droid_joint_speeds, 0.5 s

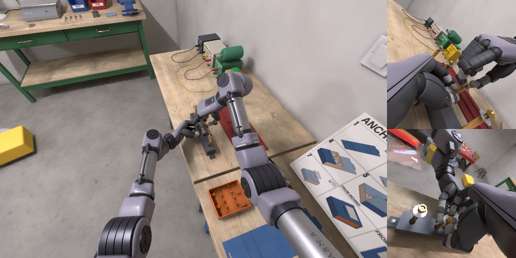R joints 58 3 59 39 -104 -64, 664 -192 897, 0 0 -100, 24 97 0, 10, tips 16 29 108, 22 64 110, 5 44 74, -11 40 66, -27 38 59. L joints 52 -19 32 72 -51 -4, 663 -182 871, -24 -96 -16, -97 25 0, 4, tips 15 -37 124, 21 -57 125, 5 -56 125, -12 -41 60, -27 -39 54. Torso joints 350. Base. Head -16 52. Camera 233 -20 1457, 60 -17 -78, -27 -96 0

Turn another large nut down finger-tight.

[0.00, 0.00, 0.01, 0.00, 0.00, 0.00, 0.99, 0.000, 0.005, 0.001, -0.002, -0.021, -0.002, 0.000, 0.000, 0.000, 0.000, 0.000, 0.000, 0.000, 0.000, 0.000, 0.00, 0.00, 0.00, 0.00, 0.00, 0.00, 1.00, 0.000, 0.000, 0.000, 0.000, 0.000, 0.000, 0.000, 0.000, 0.000, 0.000, 0.000, 0.000, 0.000, 0.000, 0.000, 0.000, 0.000, 0.000, 0.000, 0.00, 0.00]
